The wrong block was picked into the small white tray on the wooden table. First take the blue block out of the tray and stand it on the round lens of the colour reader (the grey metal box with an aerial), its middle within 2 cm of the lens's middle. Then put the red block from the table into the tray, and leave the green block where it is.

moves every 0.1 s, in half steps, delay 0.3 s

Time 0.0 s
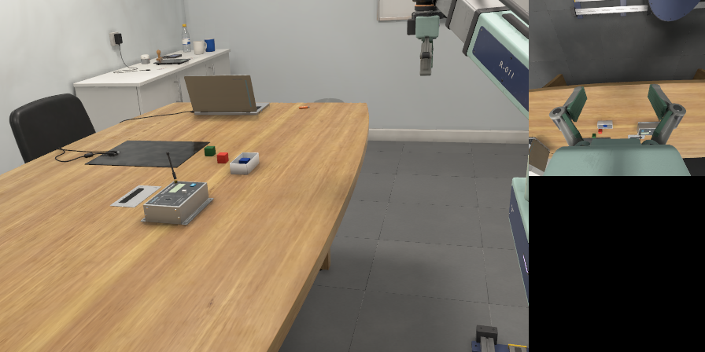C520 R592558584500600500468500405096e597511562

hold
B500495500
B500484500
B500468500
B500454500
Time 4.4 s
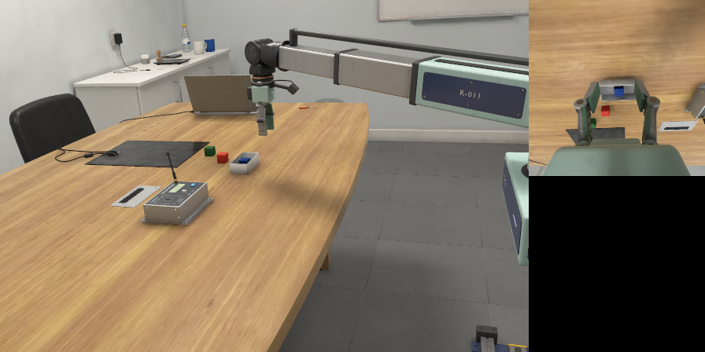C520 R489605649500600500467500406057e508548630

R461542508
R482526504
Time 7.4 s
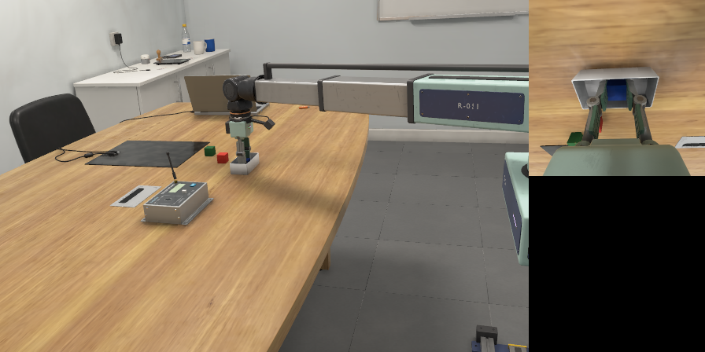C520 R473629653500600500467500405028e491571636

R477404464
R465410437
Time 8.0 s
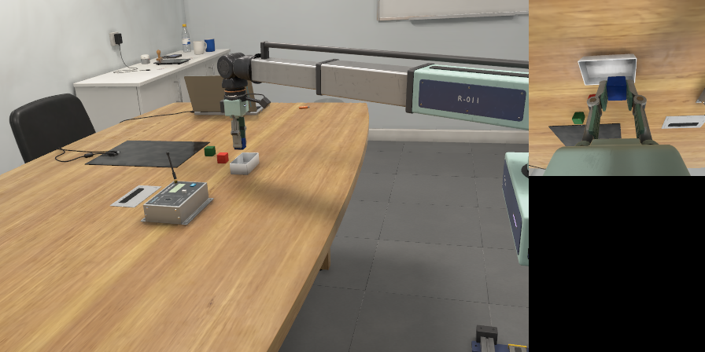C520 R470610648500600500467500405028e488554631

R443458390
R441462389
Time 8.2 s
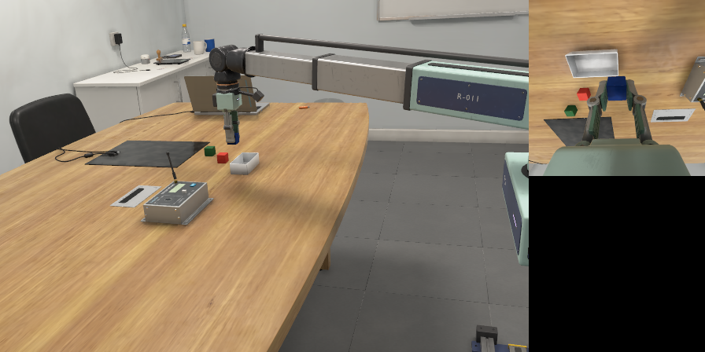C520 R465604639500600500467500405028e484549623

R436470389
R436476386
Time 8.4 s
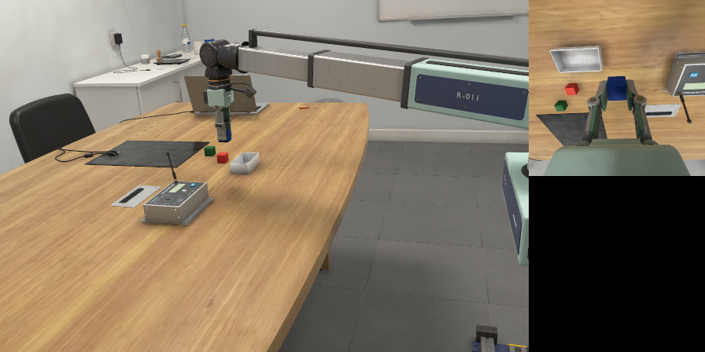C520 R460599629500600500467500405028e479545614

R437482384
R436486381
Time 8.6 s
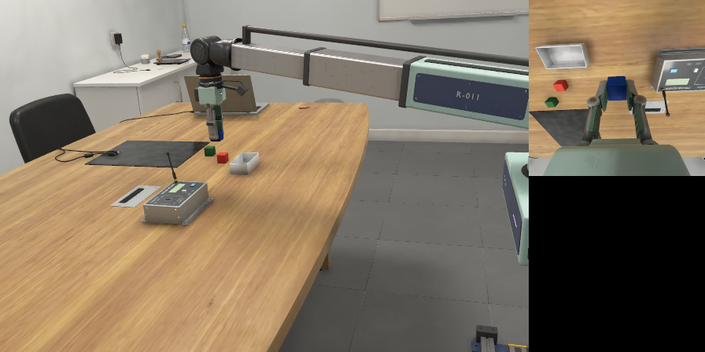C520 R456597622500600500467500405028e475542605

R435492383
R432500384
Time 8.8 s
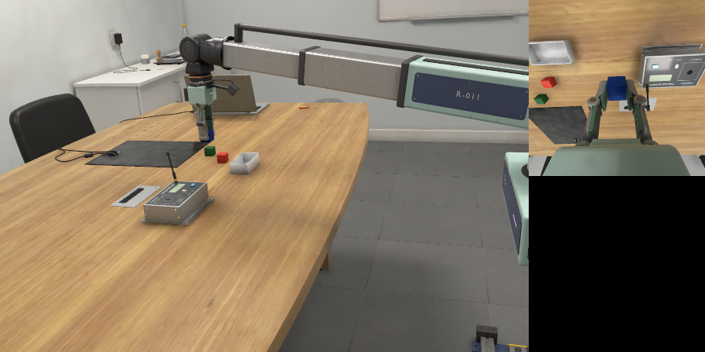C520 R449593610500600500467500405028e470539597

R433512382
R437524384
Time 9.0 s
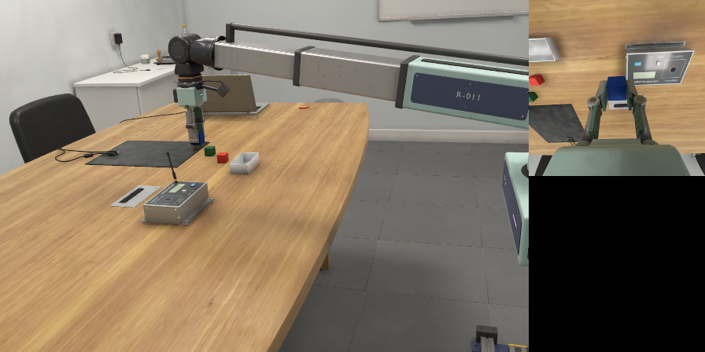C520 R444592599500600500467500405028e465538587

R443540397
R455550417
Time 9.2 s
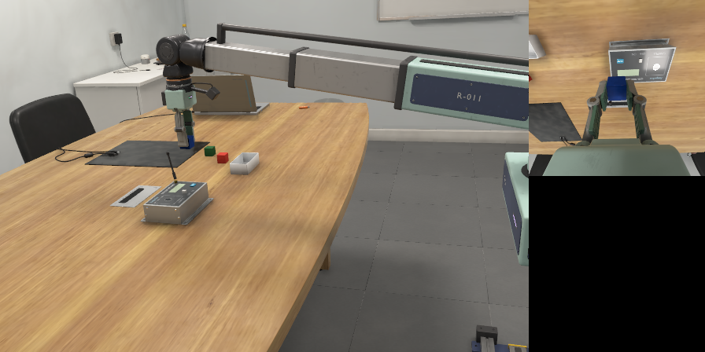C520 R440592592500600500467500405028e460538578

R469554446
R484548471
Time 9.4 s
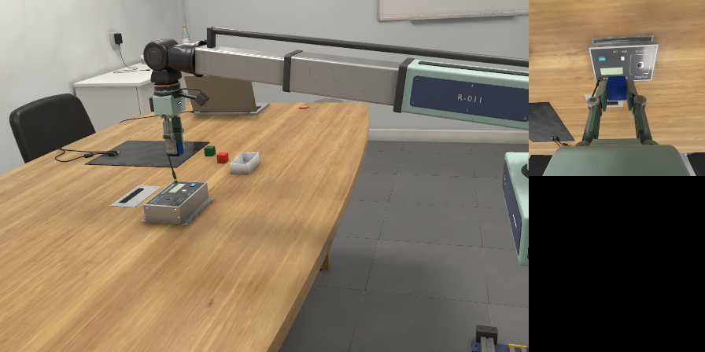C520 R432593579500600500467500405028e455539569

R495532488
R499514497
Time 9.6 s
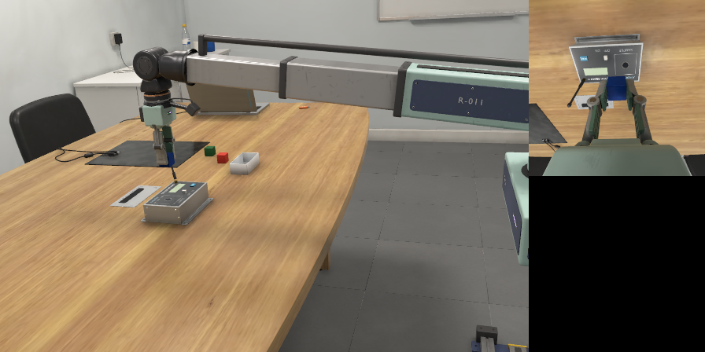C520 R428598571500600500467500405028e451543562

R500502500
hold
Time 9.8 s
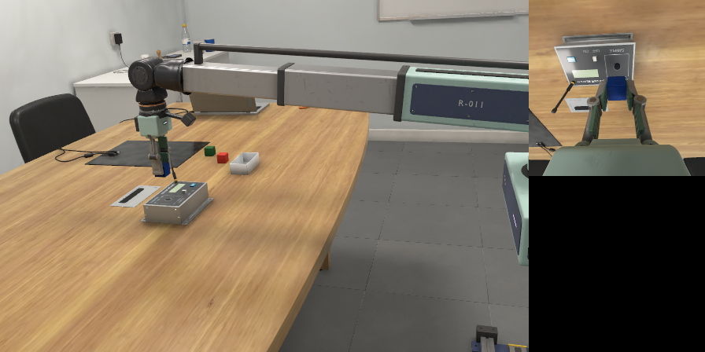C520 R426602567500600500467500405028e449547559

hold
R503514499
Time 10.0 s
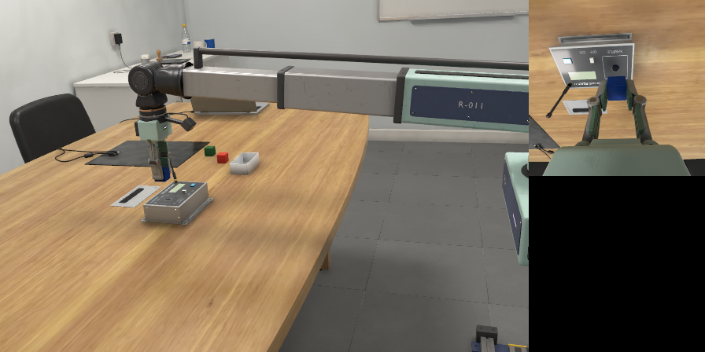C520 R426604567500600500467500405028e449549559

R506532501
R506548501
R506554501
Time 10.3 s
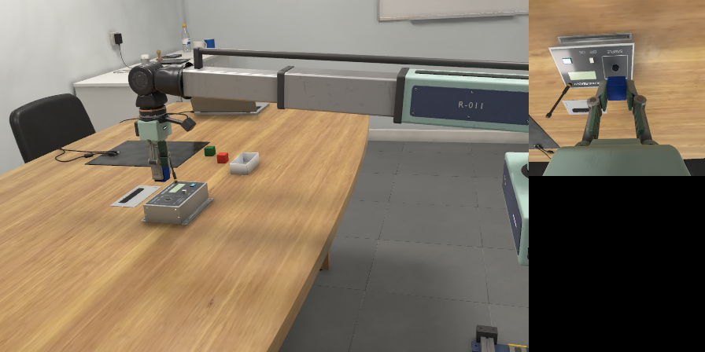C520 R426604567500600500467500405028e449549559

R504548500
R503540499
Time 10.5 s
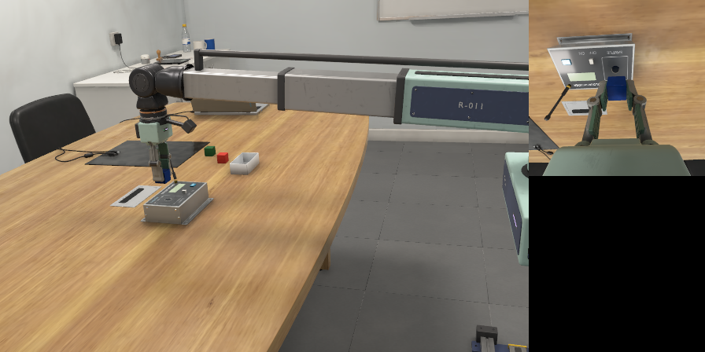C520 R426606567500600500467500405028e450551559

R500532500
R501524498500500500522
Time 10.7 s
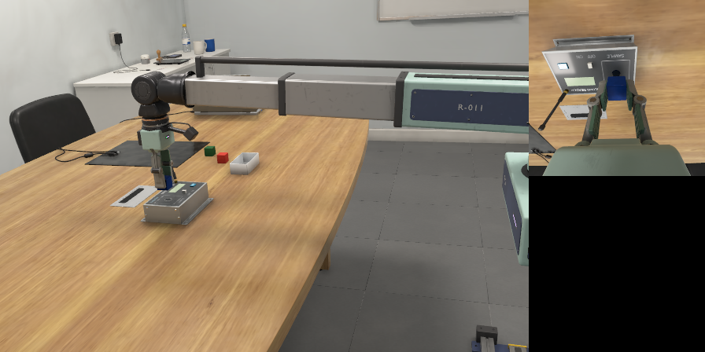C520 R427611567500600500467500405028e450555559

R501514498
hold
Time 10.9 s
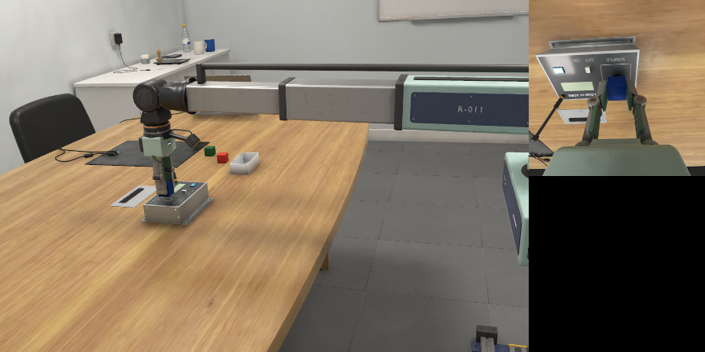C520 R427615567500600500467500405028e450558559

hold
hold
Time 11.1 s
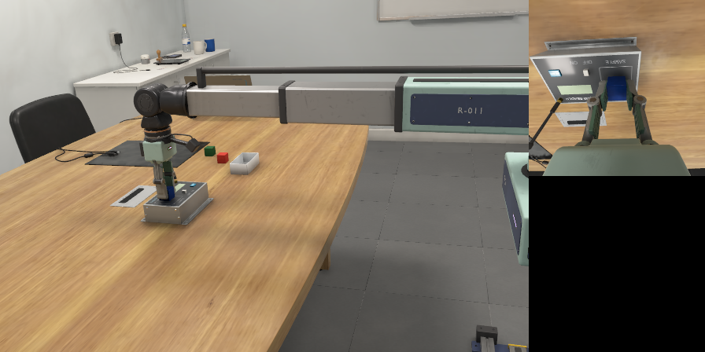C520 R427617567500600500467500405028e450561559

hold
hold
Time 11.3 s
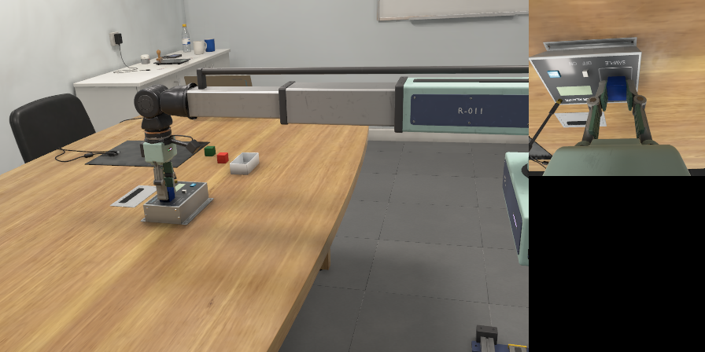C520 R427617567500600500467500405028e450561559

hold
hold
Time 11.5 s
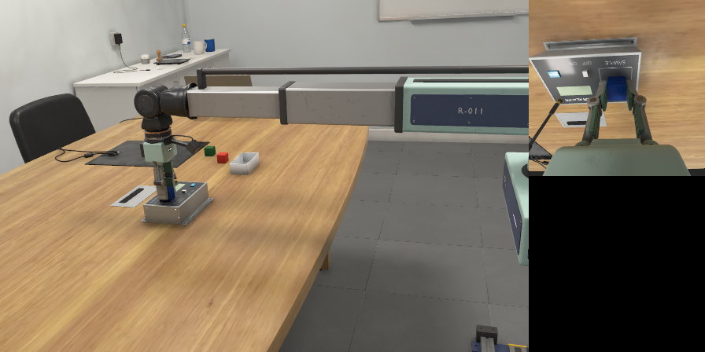C520 R427618567500600500467500405031e450561559

hold
R499480502
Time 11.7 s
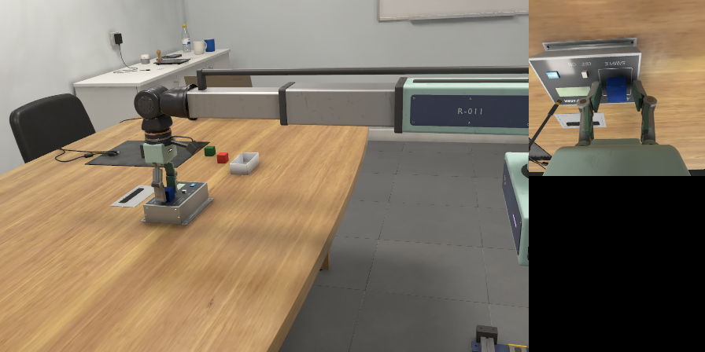C520 R427618567500600500467500405050e451561558

R499454502
R501422510
R506402522
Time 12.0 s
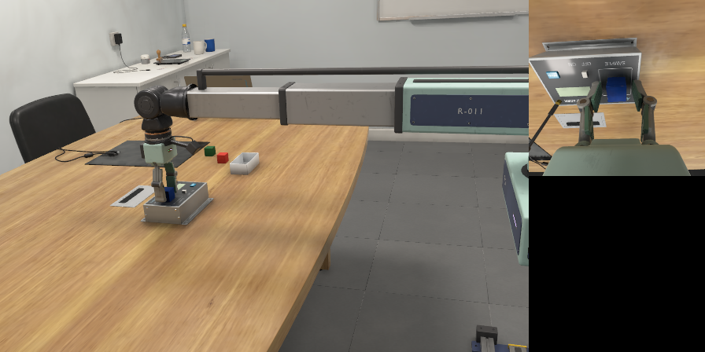C520 R427618567500600500467500405050e451561558

R511402550
R519414577500500500505
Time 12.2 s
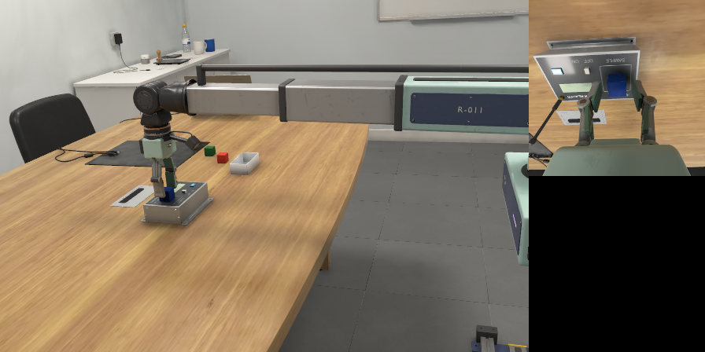C520 R427613567500600500467500405050e450559559

R524438601
R530460613500500500503
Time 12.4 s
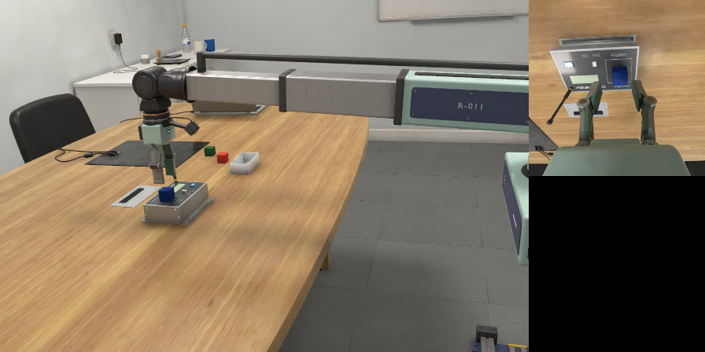C520 R428604569500600500467500405050e451551560

R533478622
R535490625500498500504
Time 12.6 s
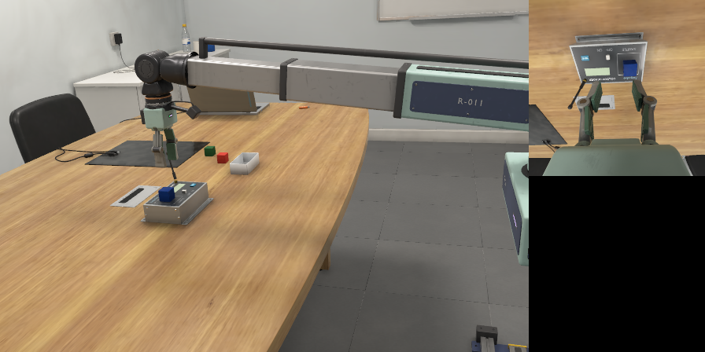C520 R429597576500600500467500405050e452544565

R535500625
R536508624500500500505
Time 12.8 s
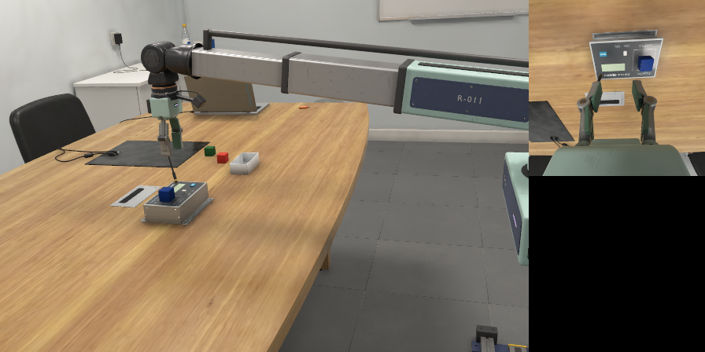C520 R432594586500600500467500405050e454540574

R534516623
R535522625
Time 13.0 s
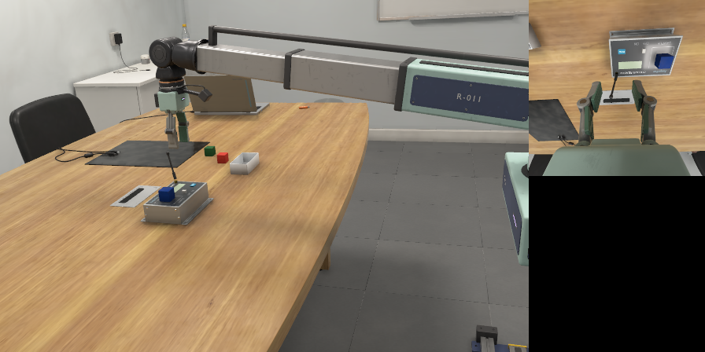C520 R435593597500600500468499405050e456539584

R535526625
R534528627
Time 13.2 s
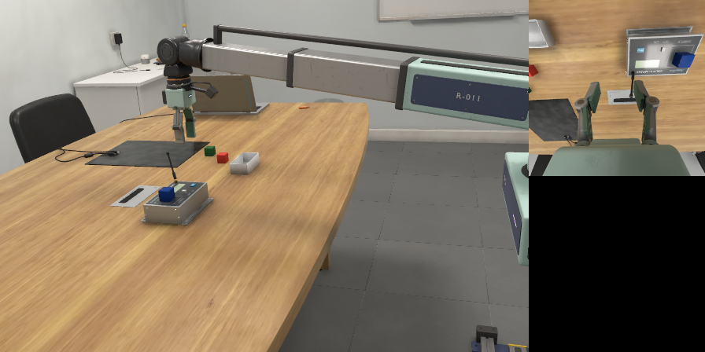C520 R438594608500600499468499405055e459539594

R533530624
R533534624
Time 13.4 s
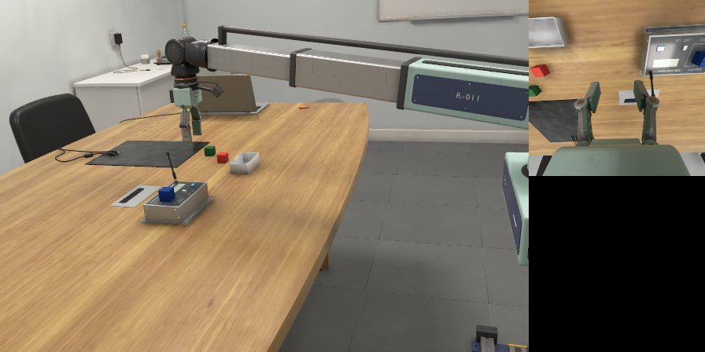C520 R441596619500600499468499405055e461541604

R534538623
R535544621
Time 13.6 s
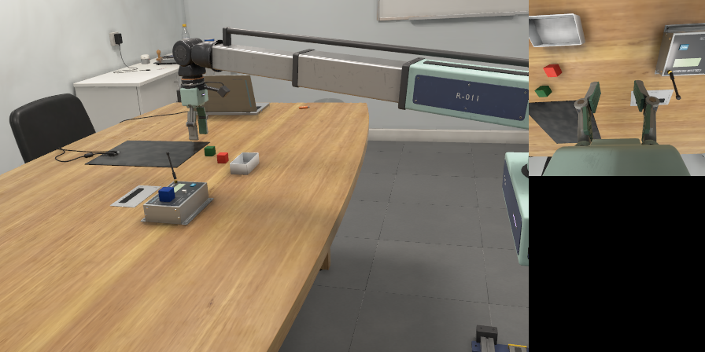C520 R444598630500600499468499405055e464543614

R532550619
R529554615
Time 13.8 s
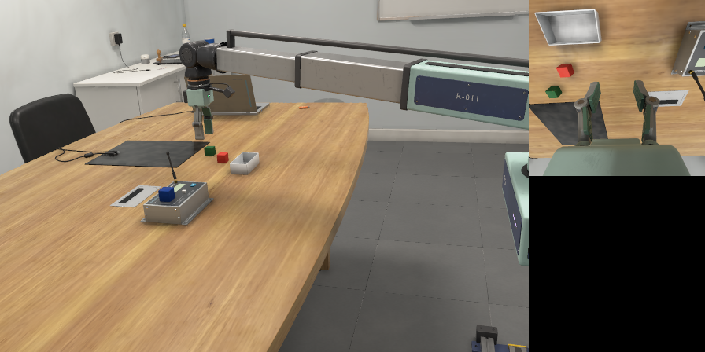C520 R446601639500600499468499405055e466546624

R524556605
R519554589502498501500
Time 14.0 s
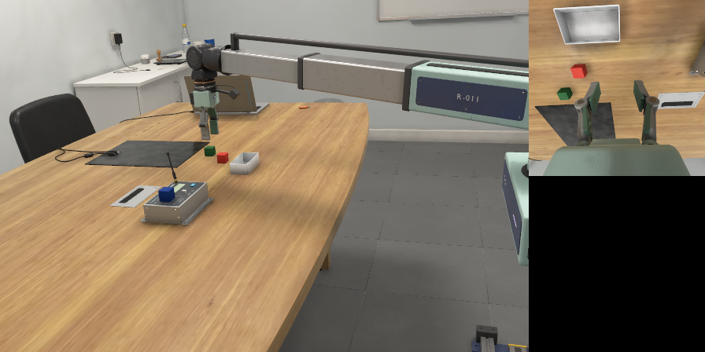C520 R450605652500600499468499405055e468549634

R513550562
R508540539
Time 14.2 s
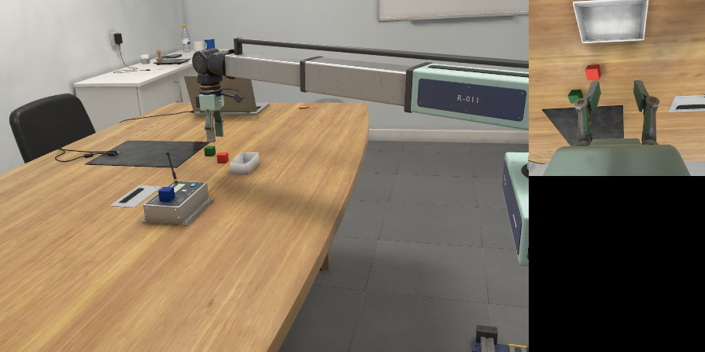C520 R452610662500600499468499405055e470553643

R505524519
hold
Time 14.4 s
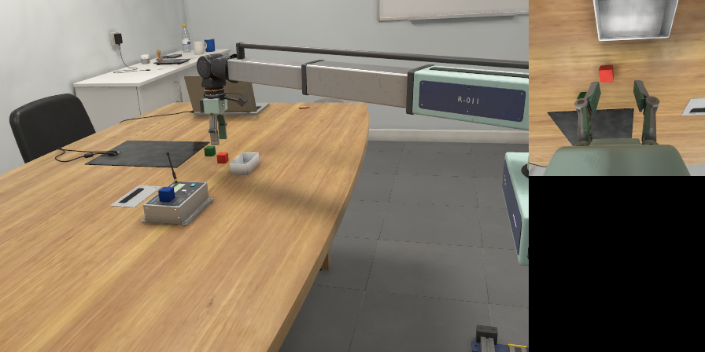C520 R454615670499600499468499405055e472557651

hold
hold
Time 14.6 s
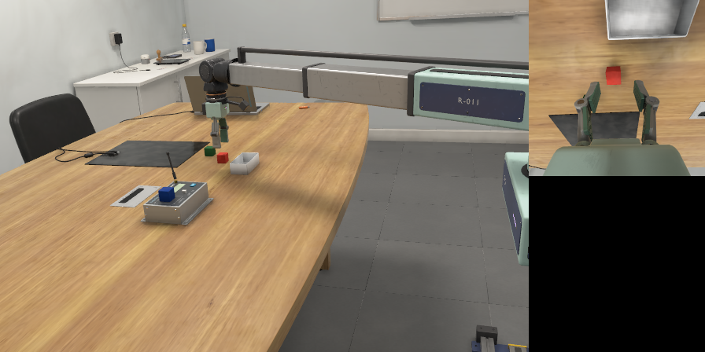C520 R454618673499600500469499405055e472561655

hold
hold
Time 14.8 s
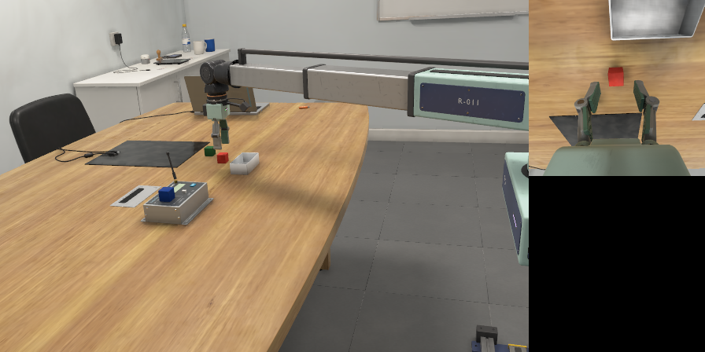C520 R455619673499600500469500405055e473562656

R499500497
hold
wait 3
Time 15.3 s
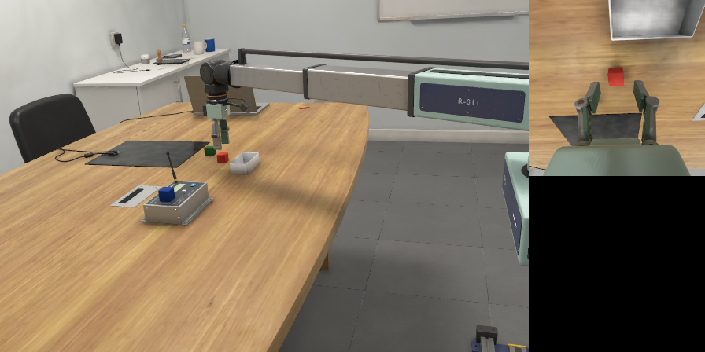C520 R455619673499600500469500405055e473562656

R496518503
R495536504500498500500
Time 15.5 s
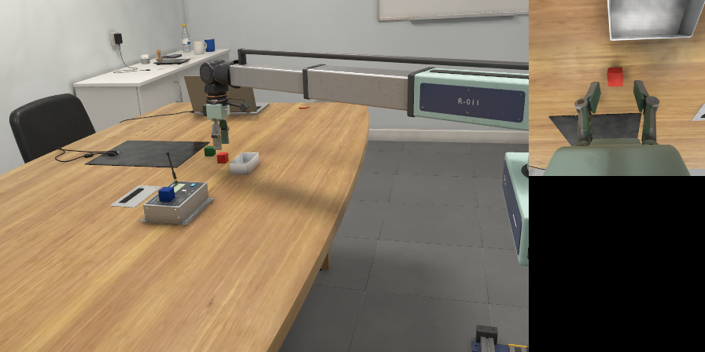C520 R455619673499600500469500405055e473562655

R496550503
R499550502
R502538501
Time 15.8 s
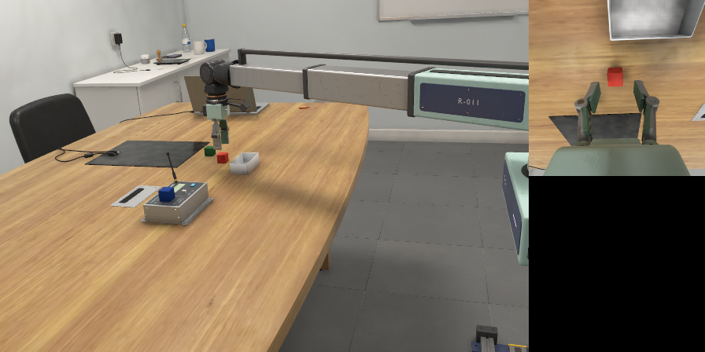C520 R455619673499600500469500405055e472563656

R502530501
R503518499
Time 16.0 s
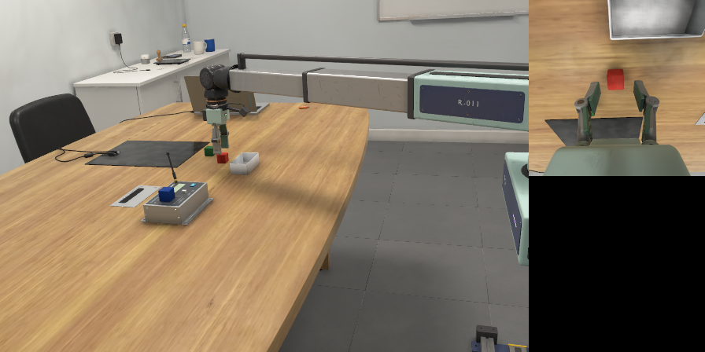C520 R454623673499600500469500405055e472567656

hold
hold
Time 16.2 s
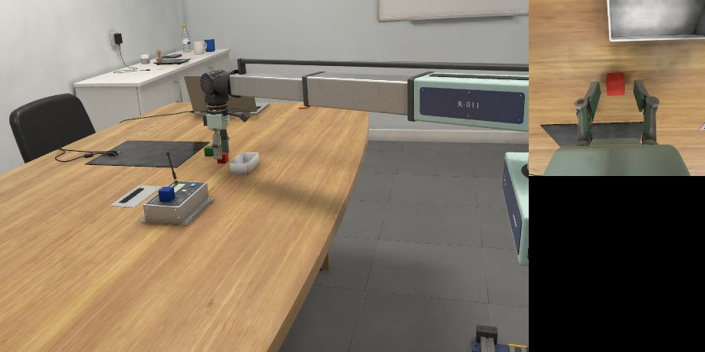C520 R454628673499600500469500405055e472570656

R500498500500500500460
R500500500500500500460
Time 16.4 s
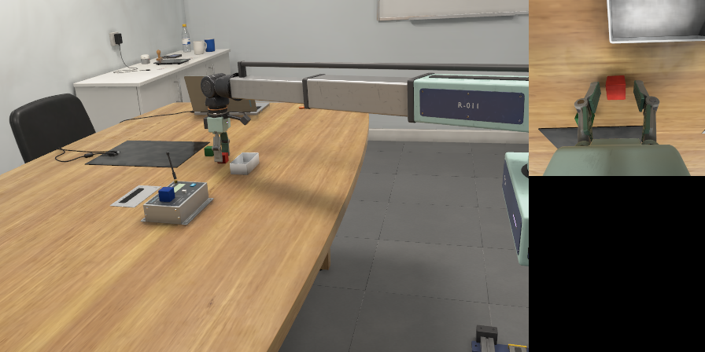C520 R454630674499600500469500405055e472572656

R500500500500500500460
hold
R500500500500500500460
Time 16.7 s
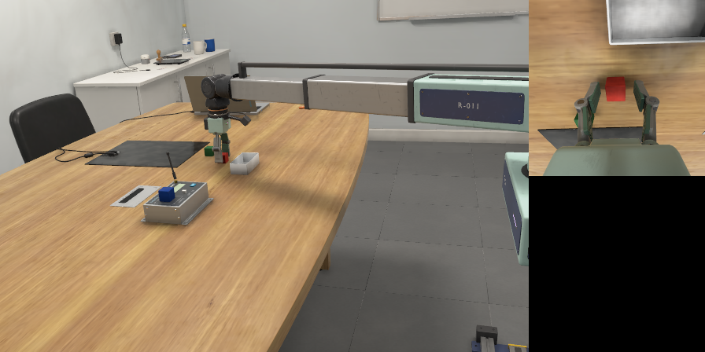C520 R455630673499600500469500405055e472572656

R500500500500500500490
R500500500500500500490
